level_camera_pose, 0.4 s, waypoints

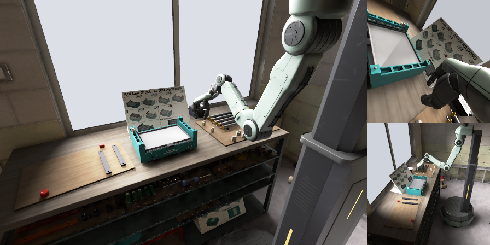R 99 496 1086, 1 100 1, -89 0 47, 18, tips 19 30 149, 20 81 150, 8 53 90, -13 49 79. Base. Camera 633, 0 44 90, 100 1 0
R525624521501600501411500547018t500500500i500500500m500500500r500500500 B500500500

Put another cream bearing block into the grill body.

R541634527500600500419500559017
